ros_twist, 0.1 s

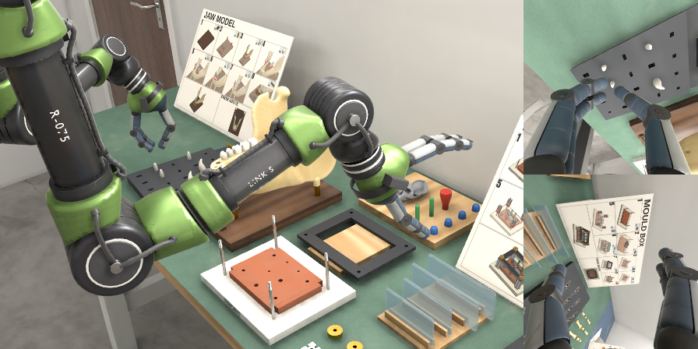R 587 -334 261, 86 -18 -48, 49 -1 87, 126, tips 0 -75 146, 12 74 147, -12 74 147. L 464 434 101, 0 0 -100, 81 -59 0, 10, tips 0 14 146, 12 -13 146, -12 -13 146. Base. Camera -93 -938 809, 45 74 -49, 82 -57 -10

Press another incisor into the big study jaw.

right_twist: {linear: {x: 0.000, y: 0.000, z: 0.000}, angular: {x: 0.00, y: 0.00, z: 0.00}}
right_gripper: {position: 0.126}
right_thumb: {thumb_x: 0.000, thumb_y: 0.000, thumb_z: 0.000}
right_index: {index_x: 0.000, index_y: 0.000, index_z: 0.000}
right_middle: {middle_x: 0.000, middle_y: 0.000, middle_z: 0.000}
left_twist: {linear: {x: -0.004, y: 0.043, z: -0.061}, angular: {x: 0.00, y: 0.00, z: 0.00}}
left_gripper: {position: 0.010}
left_thumb: {thumb_x: 0.000, thumb_y: 0.000, thumb_z: 0.000}
left_index: {index_x: 0.000, index_y: 0.000, index_z: 0.000}
left_middle: {middle_x: 0.000, middle_y: 0.000, middle_z: 0.000}
cmd_vel: {linear: {x: 0.000, y: 0.000}, angular: {z: 0.00}}
